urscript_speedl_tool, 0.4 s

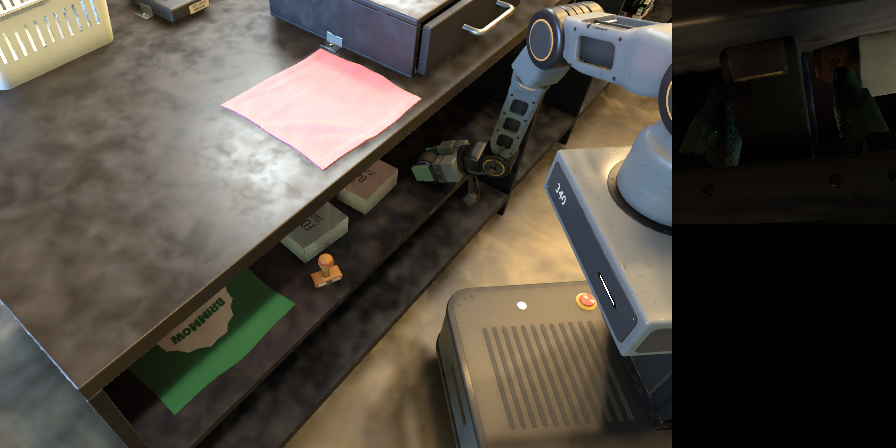R 210 882 966, -74 51 44, -51 0 -86, 66. Camera 1322, -1 75 66, 100 1 0

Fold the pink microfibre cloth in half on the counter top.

speedl(in_tool([0.032, 0.006, -0.184, -0.08, 0.04, -0.06]), a=5)
rq_move(77)
